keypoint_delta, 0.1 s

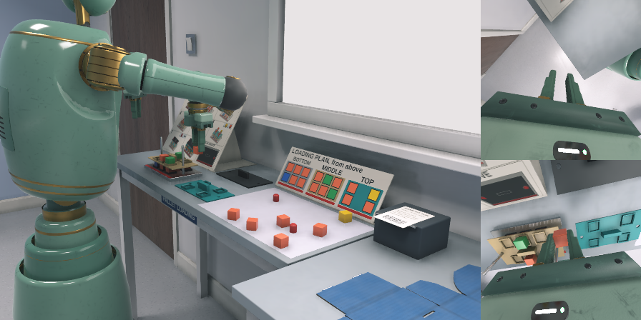R -139 336 1472, 0 100 -1, 60 -1 -80, 24. L -430 284 1846, 1 100 0, -27 1 -96, 20. Base. Camera 441, 0 25 97, 100 0 0

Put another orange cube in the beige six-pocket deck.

R466499526506500497495500508 L500500500 B500500500
